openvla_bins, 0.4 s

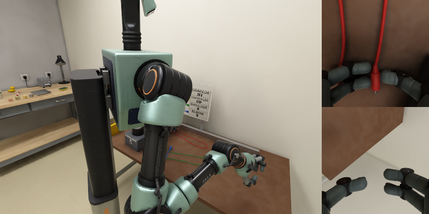R 399 273 632, 75 50 43, 48 -86 17, 23, tips 0 -20 129, 12 19 131, -12 20 131. L 96 222 1360, -3 92 39, -69 26 -67, 11, tips 0 15 130, 12 -14 131, -12 -13 130. Base. Camera 717, 2 -93 -38

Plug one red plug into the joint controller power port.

128 128 128 128 128 128 46 128 128 128 128 128 128 128 128 128 128 128 128 128 128 128 12 128 127 126 128 130 127 128 130 127 128 128 128
